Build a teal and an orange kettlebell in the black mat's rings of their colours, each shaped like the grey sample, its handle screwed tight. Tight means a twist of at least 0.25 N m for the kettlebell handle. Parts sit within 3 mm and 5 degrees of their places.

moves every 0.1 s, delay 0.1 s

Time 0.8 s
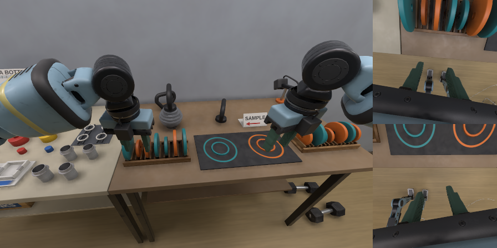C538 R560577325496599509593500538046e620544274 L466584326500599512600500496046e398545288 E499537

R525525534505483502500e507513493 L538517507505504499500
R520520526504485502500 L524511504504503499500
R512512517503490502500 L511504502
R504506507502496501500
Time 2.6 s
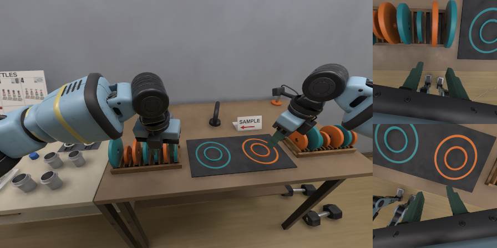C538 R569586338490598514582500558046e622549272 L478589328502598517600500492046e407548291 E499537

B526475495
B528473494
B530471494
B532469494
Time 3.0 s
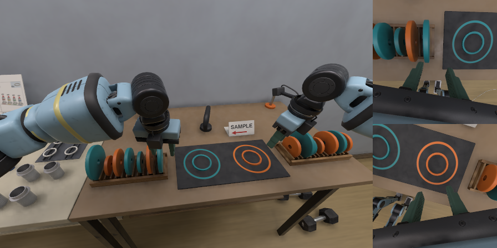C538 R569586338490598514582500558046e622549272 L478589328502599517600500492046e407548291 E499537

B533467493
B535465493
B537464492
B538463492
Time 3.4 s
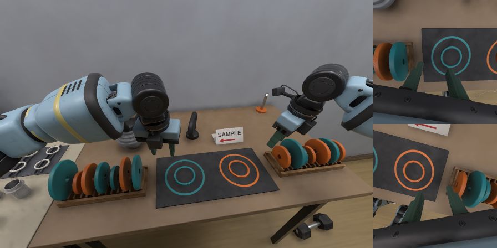C538 R569586338490598514582500558046e622549272 L478589328502599517600500492046e407548292 E499537

B538462492
B539461492
B540461492
B541461492
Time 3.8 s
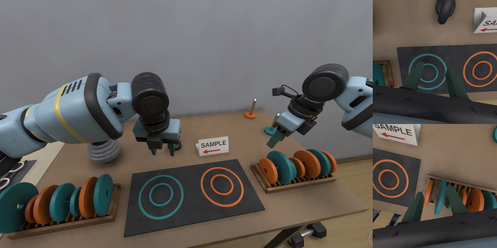C538 R569586338490598514582500558046e622549272 L478589328502599517600500492046e407548291 E499537

B541461492
B540461492
B539461492
B539461492
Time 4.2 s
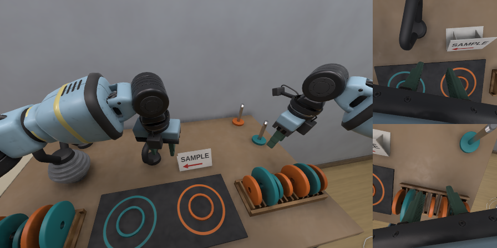C538 R569586338490598514582500558046e622548271 L478589328502599517600500492046e407548291 E499537

B538462492
B537464492
B536465493
B534467493
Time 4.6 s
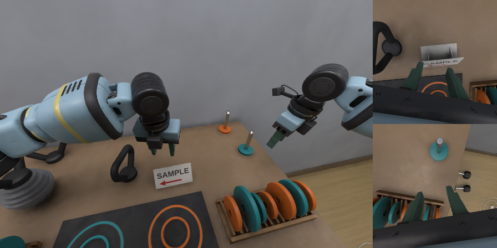C538 R569586338490598514582500558046e622549271 L478589328502599517600500492046e407548291 E499537

B533468493
B531470494
B529472495
B526475495
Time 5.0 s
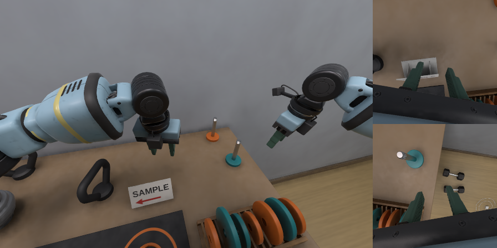C538 R569586338490598514582500558046e622548271 L478589328502599517600500492046e407548291 E499537

B524477495
B521479495
B519481496
B516484497
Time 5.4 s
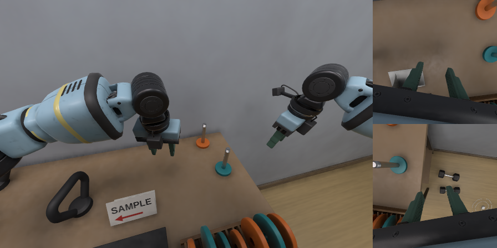C538 R569586338490598514582500558046e622548271 L478589328502599517600500492046e407548291 E499537

B513487497
B510490498
B508493499
B505496499
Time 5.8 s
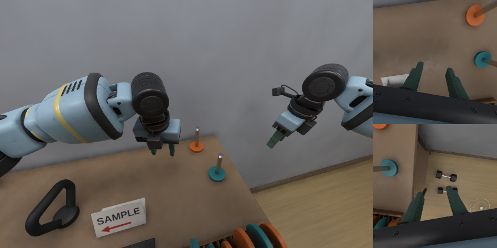C538 R569586338490598514582500558046e622548271 L478589328502599517600500492046e407548291 E499537

hold
hold
hold
E501510
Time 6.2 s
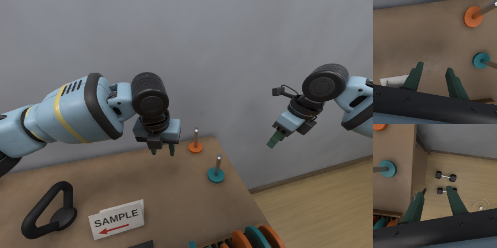C538 R569586338490598514582500558046e622549272 L478589328502599517600500492046e407548291 E499537

E503531
E505549
E506551
hold
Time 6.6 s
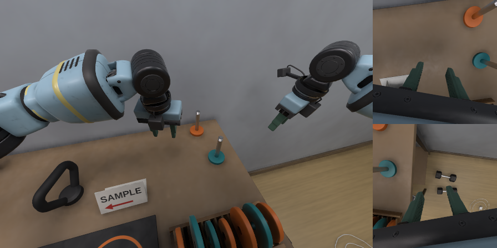C547 R571583338490598514583500556046e623545271 L480586330502599517599500490046e408544294 E500547

hold
hold
hold
hold
hold
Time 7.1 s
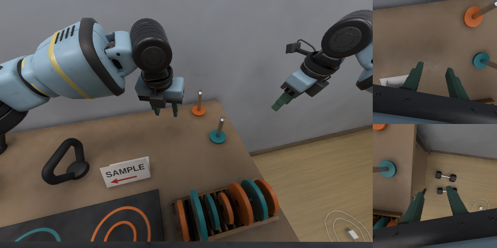C551 R572582338490598514583500556046e623544270 L481585331502599517599500489046e409543296 E500550

hold
L507500500
L517500500
L532500500
L544500500
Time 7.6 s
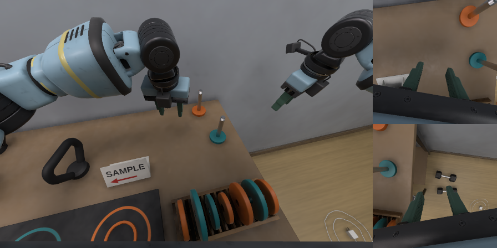C551 R572582338490598514583500556046e623544270 L488585331502599517599500489046e416543297 E500550

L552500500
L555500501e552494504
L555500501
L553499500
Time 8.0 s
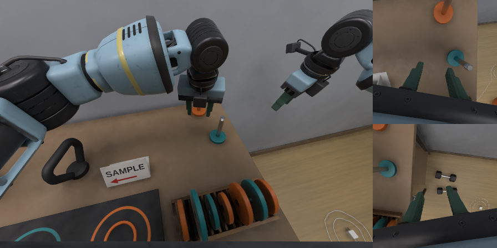C551 R572582338490598514583500556046e623544270 L512585331502599517599500489046e438541299 E500550

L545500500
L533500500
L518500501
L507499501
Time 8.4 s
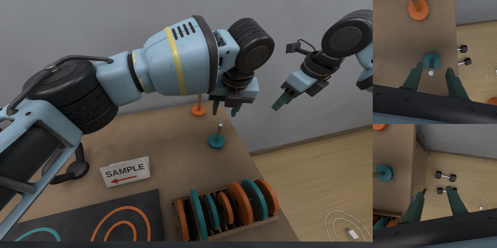C551 R572582338490598514583500556046e623544270 L526585331502599517599500489046e454541297 E500550

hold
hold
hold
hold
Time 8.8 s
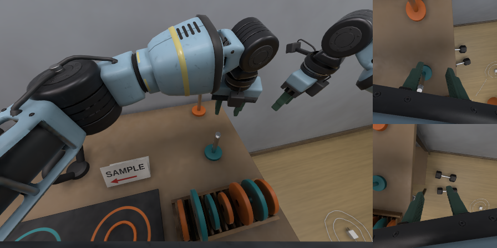C551 R572582338490598514583500556046e623544270 L527584332502599517599500489046e454541297 E500550

L497500493
L494500485
L490500473e482500504
L487501465e479500504
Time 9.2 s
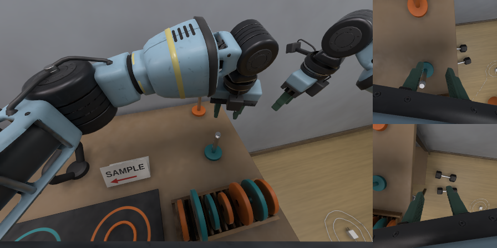C551 R572582338490598514583500556046e623544270 L524584325502598517599500489046e449541298 E500550

L488500469
L491500477
L496501488
L499500496
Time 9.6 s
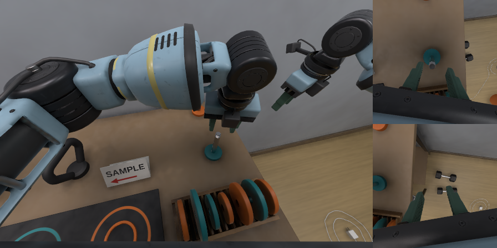C551 R572582338490598514583500556046e623544270 L521585315502598517599500489046e444542299 E500550

hold
hold
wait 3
L501500501
hold
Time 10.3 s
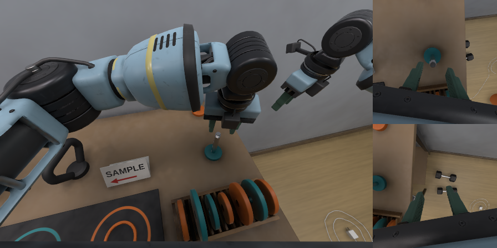C551 R572582338490598514583500556046e623544270 L521584315502599517599500489046e444542299 E500550

hold
hold
L498506502
L497514504
L497522503
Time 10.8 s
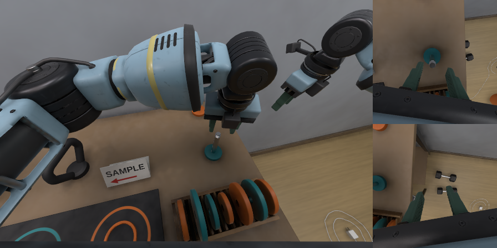C551 R572582338490598514583500556046e623544271 L520586315502599517599500489046e443543299 E500550

L498525502
L499523501
L500517500
L500509500
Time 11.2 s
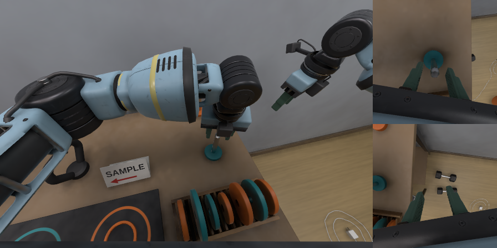C551 R572582338490598514583500556046e623544270 L520596316502599517599500489046e443549299 E500550

L500503500
hold
L500500500500500501460
L500500500500500501460
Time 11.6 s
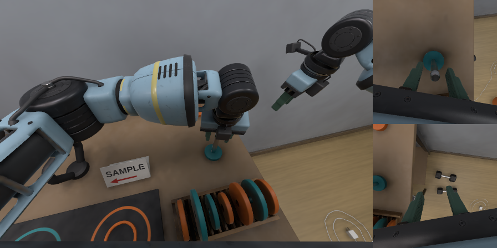C551 R572582338490598514583500556046e623544270 L520598316502599517599500489046e443549299 E500550

L500500500500500500460
L500500500500500500471
hold
hold
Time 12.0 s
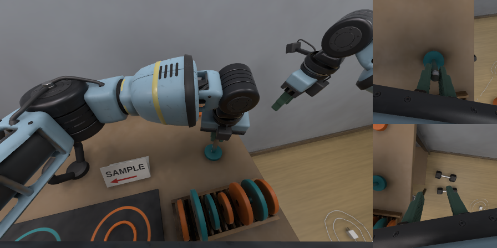C551 R572582338490598514583500556046e623544270 L520598316501599517599501489015e443549299 E500550

R499500500
R493500503
R485501507 L500498500
R472502513 L500491500
R460502517 L500480500e501486501
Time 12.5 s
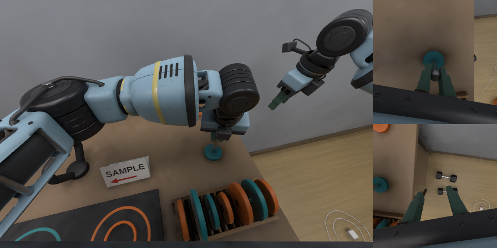C551 R567582340490598514583500556046e618544275 L520597316501599517599501489015e443549299 E500550

R452502520 L500465500e501477501
R450501521 L499451500
R449501522e457495528 L500445500
R449501522 L499447500
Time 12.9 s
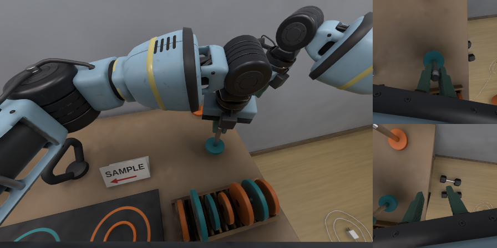C551 R546582349490599514583501556046e601543288 L520580316501599517599501489015e444537298 E500550

R448502522 L491450503501502499500
R449503522501500500500 L481454507501503500500
R449502523 L466467512500505500500e465462495
R452501521 L455481515500506500500e454469495
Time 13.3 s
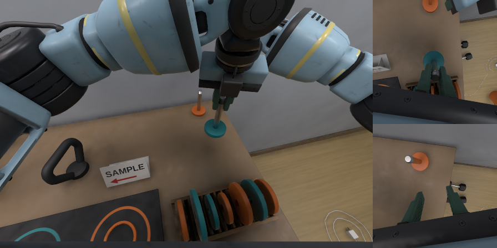C551 R523584359490599514583500556046e578543297 L514560318502599517599501485015e437525297 E500550

R463501516 L448491517500506500500e450491496
R476501511 L448498517500507500500e452504496
R489500506 L448499518500507500500e454506494
R496500502 L449499517500506500500e457508492
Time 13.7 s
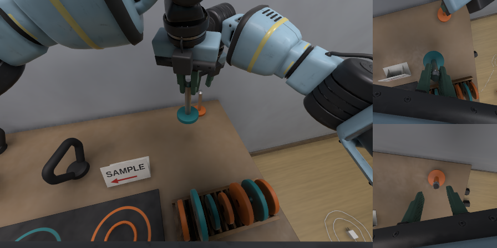C551 R509584365490599514583500556046e564541299 L492557325504598517597500475015e416524295 E500550

L454503515500506500500e463507491
L462508513500506500500
L475507509500504500500
L487504504
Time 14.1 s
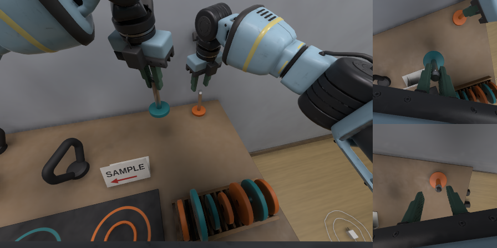C551 R509584365490598514583500556046e564541299 L473560332506598516594500467015e402528292 E500550

L496501501
hold
hold
R502506503
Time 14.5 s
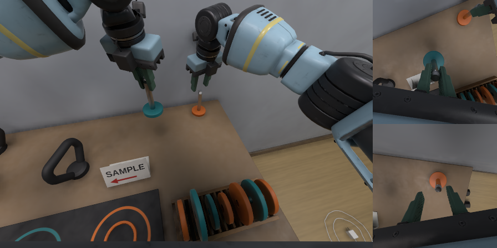C551 R509584365490598514583500556046e563541299 L471561332506598516594500466015e401529291 E500550

R503514505
R502522505499500501500
R501525503
R501522501
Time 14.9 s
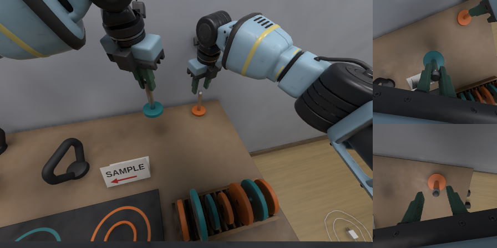C551 R510592367489599513583502555046e562546299 L471561332506598516594500466015e401529291 E500550

R501515501
R500508500
hold
hold
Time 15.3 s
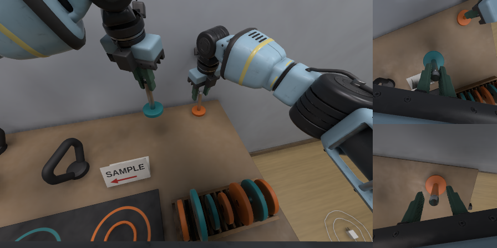C551 R510597368489599513583501555046e562548299 L471561332506598516594500466015e401529291 E500550

R500499500500500500460
R500500500500500500460
R500500500500500500460
R500500500500500500470
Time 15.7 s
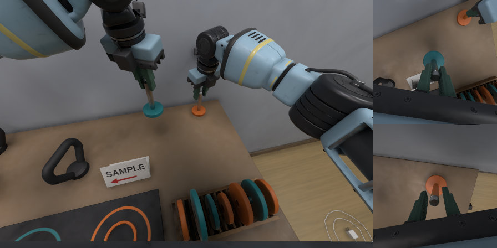C551 R510597368489599513583501555016e562548299 L471561332506598516594500466015e401529291 E500550

hold
hold
R500498500
R500491500
R500480500
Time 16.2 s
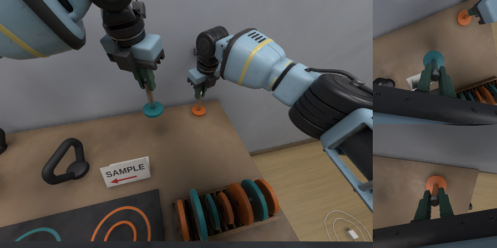C551 R510596368489599513583501555016e562548299 L471561332506598516594500466015e401528291 E500550

R500463499e501478500
R500450499e499471499
R501445500e495470498
R500446498e492473498
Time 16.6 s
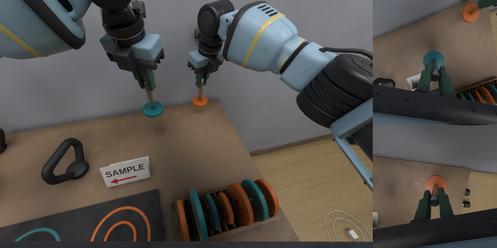C551 R510577367489599513583502556015e561537299 L471561332506598516594500466015e401528291 E500550

R503449491501502500500e505473497
R506455481501505500500
R512469470500507500500
R514482462500507500500
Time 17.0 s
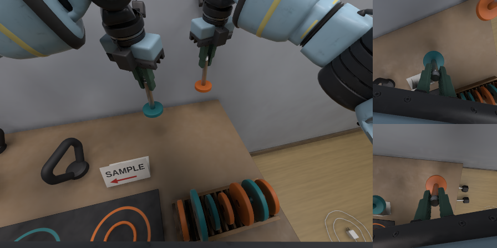C551 R512559360490598515586501550015e568528297 L471561332506598516594500466015e401528291 E500550

R517493455500508500500
R518498450500508500500
R517503453499508501500
R514508461499508501500e530507491
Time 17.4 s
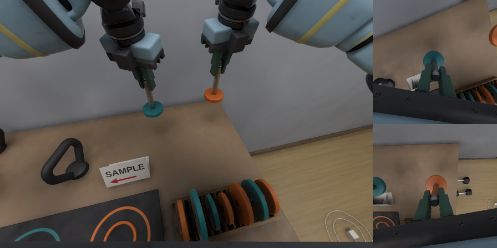C551 R520557340492598516592501540015e586531294 L471561332506598516594500466015e401528291 E500550

R510509473499506500500e520503493
R505505486
R501502495500501500500
R500501498500501500500
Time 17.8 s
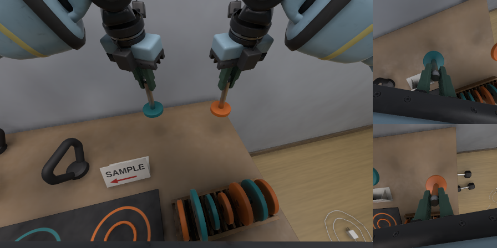C551 R522561332493598516594501535015e592532292 L471561332506598516594500466015e401528291 E500550

hold
hold
R500498500
B498501501
B491505504
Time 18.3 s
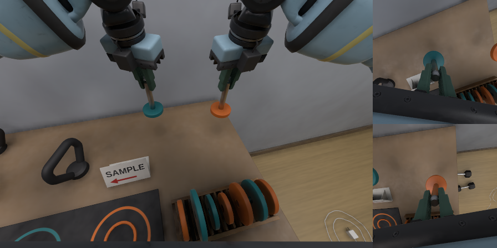C551 R522561332493598516594501534015e592532292 L471561332506598516594500466015e401528291 E500550

B481511508
B472516513
L497496496501501500500 B463520517
L499497498 B456524519
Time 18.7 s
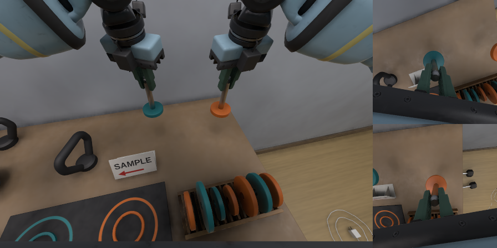C551 R522561332493598516594501534015e590532290 L471561332506599516594500466015e399528288 E500550

L500498498500500500500 B451527521
B446529524
B443531526
B442532526
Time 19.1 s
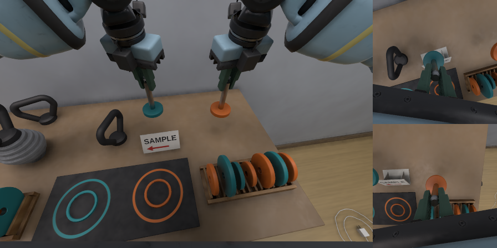C551 R522561332493599516594501534015e589532290 L471561332506599516594500466015e398528287 E500550

B443531525
B445530525
B448528523
B453526521
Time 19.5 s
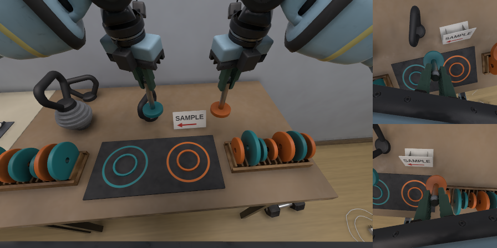C551 R522561332493598516594501534015e590532290 L471561332506598516594500466015e399529288 E500550

B459523518
B467518515
B475514511
L502499502 B484509507
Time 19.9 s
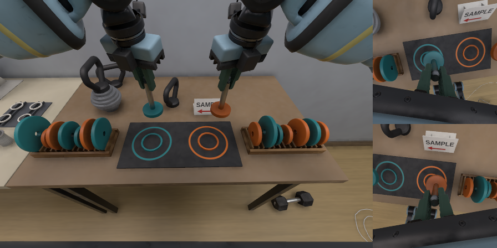C550 R523561332493598516594501534015e591532292 L471561332506598517594500466015e401529291 E500550

B493504503
hold
hold
hold
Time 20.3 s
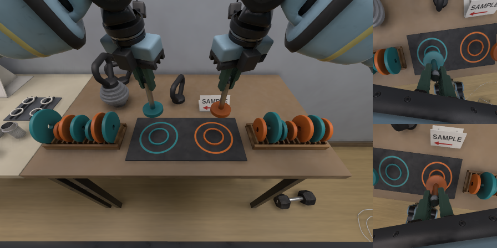C551 R522561332493598516594501534015e592532292 L471561332506598516594500466015e401528291 E500550

hold
hold
hold
hold
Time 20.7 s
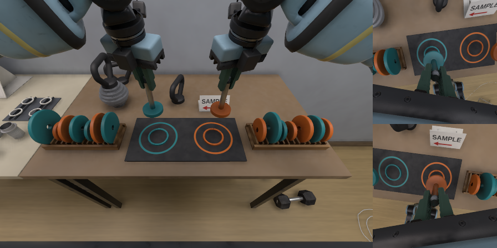C551 R522561332493598516594501534015e592532292 L471561332506598516594500466015e401528291 E500550

R500505499 L500505499
R500513498 L499513498
R500525498 L499525498
R500535499 L499535499
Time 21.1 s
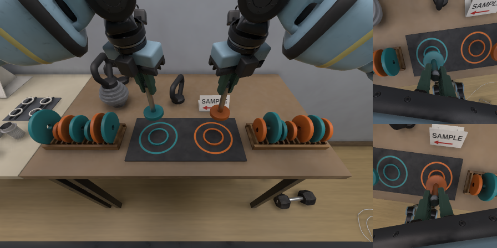C551 R522567332493598516594501534015e593536292 L470567332506598517594500466015e400532292 E500550

R500541499 L500541499
R500540499 L500539499
R500530499e504514498 L500530499e496513499
R500519499e503507499 L500520499e499507499
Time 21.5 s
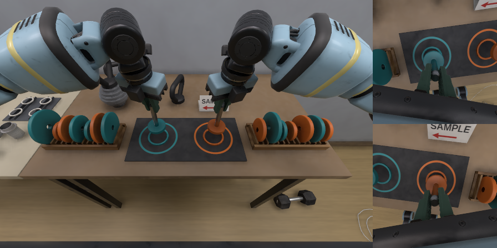C551 R522584332493598516594501534015e595545291 L470584332506598516594500466015e398541291 E500550

R500508499 L500508499e500503500
R500502499
L500498499
hold
hold
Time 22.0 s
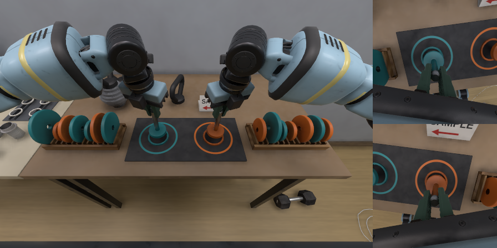C551 R522587332493598516594501534015e595546291 L470587332506598516594500466015e398542291 E500550

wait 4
R500502500 L498502500
R499507501 L497507501
R499513501 L497512502
R499515501 L498514502500500499500
